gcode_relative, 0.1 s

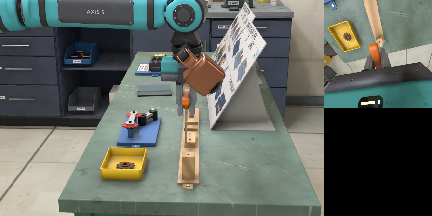R 769 -95 175, 0 0 -100, 100 -5 0, 16. Camera 786 -1182 556, -6 94 -33, 100 6 -1

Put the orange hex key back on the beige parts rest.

G91 G1 X0.3 Y-1.5 Z-2.2 A0.4 B0.2 C0.3 S0.1
